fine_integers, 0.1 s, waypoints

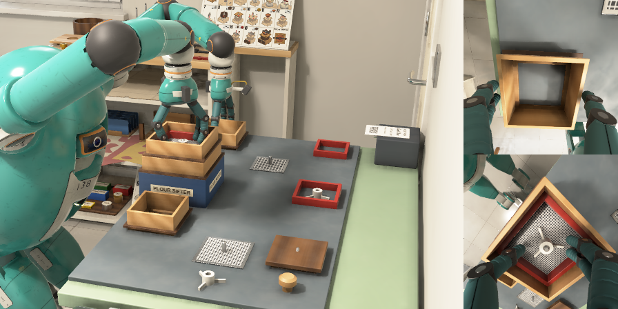R 368 1 141, 1 0 -100, 71 70 0, 64, tips 0 -33 145, 12 48 147, -12 49 147. L 373 342 50, 0 0 -100, -1 -100 0, 126, tips 0 75 146, 12 -74 147, -12 -74 146. Base. Camera 832 -1354 688, -23 90 -38, 97 25 1
36760,101,14086,12156,28900,-19,6429,0,-3309,14518,1151,4794,14727,-1152,4865,14731,37311,34162,4967,-31395,107,-70,12610,0,7545,14563,1151,-7387,14651,-1152,-7379,14639,0,0,0

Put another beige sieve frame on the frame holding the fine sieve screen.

36731,38,14053,12164,28897,-20,5971,0,-3017,14476,1151,4613,14736,-1151,4694,14740,37247,34125,4970,-31444,-23,36,12610,0,7533,14569,1152,-7363,14632,-1151,-7361,14620,-15,-2,7
